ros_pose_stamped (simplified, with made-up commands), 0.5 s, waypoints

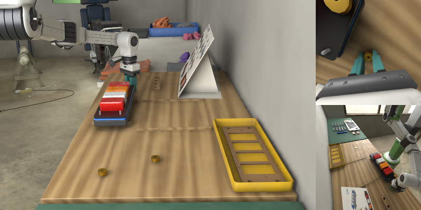R 475 629 18, 0 0 -100, -79 61 0, 25. Base. Camera 937 -939 533, -20 92 -35, 98 20 -3
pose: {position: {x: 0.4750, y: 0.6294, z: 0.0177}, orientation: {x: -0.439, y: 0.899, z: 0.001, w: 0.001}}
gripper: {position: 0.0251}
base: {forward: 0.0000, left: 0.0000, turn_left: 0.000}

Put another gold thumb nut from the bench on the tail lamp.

pose: {position: {x: 0.4745, y: 0.6292, z: 0.0336}, orientation: {x: -0.439, y: 0.899, z: 0.002, w: 0.001}}
gripper: {position: 0.0000}
base: {forward: 0.0001, left: -0.0001, turn_left: 0.000}
